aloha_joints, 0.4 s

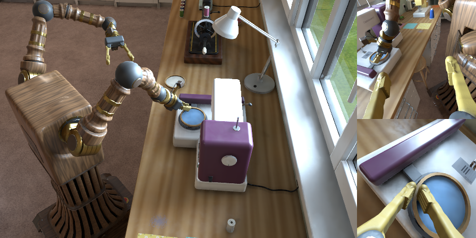R joints 148 11 12 118 -126 -27 -54, 551 -244 886, 69 -13 -71, -16 -99 2, 4. L joints 147 28 27 98 31 -71 76, 406 69 1058, -32 -86 -39, -95 31 8, 100. Torso joints 250. Camera -212 -1085 1954, 45 54 -71, 76 -65 0
[2.564, 0.486, 0.478, 1.713, 0.544, -1.242, 1.320, 1.00, 2.581, 0.199, 0.207, 2.062, -2.196, -0.464, -0.939, 0.04, 0.250]

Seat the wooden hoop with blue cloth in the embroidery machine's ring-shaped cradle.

[2.564, 0.486, 0.478, 1.712, 0.544, -1.242, 1.320, 1.00, 2.573, 0.205, 0.212, 2.065, -2.208, -0.475, -0.930, 0.00, 0.250]
